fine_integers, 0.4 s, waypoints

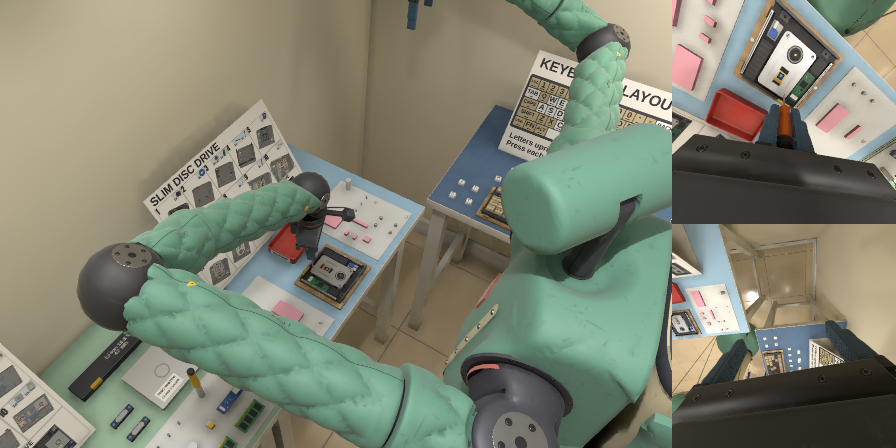R 543 -718 1225, 0 0 -100, 0 -100 0, 110. L 562 -147 902, 0 0 -100, -26 97 0, 15. Camera 174 535 1978, 27 -57 -78, -90 -44 0
54331,-71815,122521,-31405,11,22,11000,56216,-14678,90166,4142,-31120,-63,1542

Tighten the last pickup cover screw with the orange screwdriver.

54300,-71809,122556,-31406,16,20,11000,56254,-14605,90003,4139,-31127,-57,886
